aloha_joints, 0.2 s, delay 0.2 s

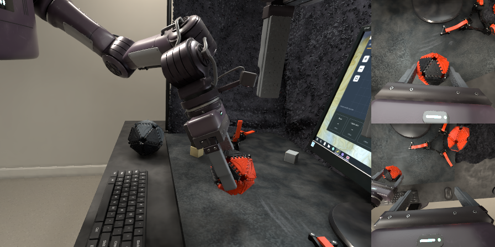R joints 130 50 -131 89 -82 24 121, 515 -358 263, 0 0 -100, 0 -100 0, 110. L joints 53 -6 -61 67 -65 -60 102, 542 -159 90, 41 -18 -89, -41 -91 0, 78. Torso joints 730. Camera 398 -507 286, 15 95 -29, 99 -15 4
[0.931, -0.106, -1.058, 1.170, -1.135, -1.052, 1.788, 0.71, 2.269, 0.875, -2.294, 1.550, -1.429, 0.425, 2.119, 1.00, 0.730]

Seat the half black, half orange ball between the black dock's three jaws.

[0.911, 0.003, -0.988, 1.276, -1.229, -1.033, 1.795, 0.62, 2.269, 0.874, -2.293, 1.551, -1.429, 0.425, 2.121, 1.00, 0.730]
